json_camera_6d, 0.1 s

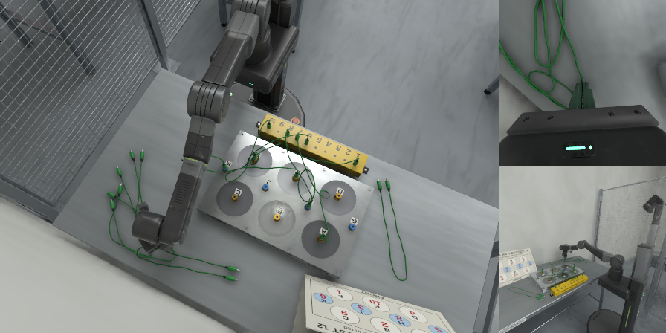R -267 243 1174, 0 38 93, 81 -55 22, 2. Base. Camera 1195, 0 -38 -93
{"arm": {"position": [-0.267, 0.243, 1.174], "rotation": [-0.587, -0.749, 0.306, 0.810, -0.545, 0.218], "gripper": 0.002}, "base": [0.000, 0.000, 0.000]}

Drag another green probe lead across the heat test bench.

{"arm": {"position": [-0.268, 0.232, 1.156], "rotation": [-0.587, -0.749, 0.308, 0.810, -0.544, 0.221], "gripper": 0.000}, "base": [0.000, 0.000, 0.000]}
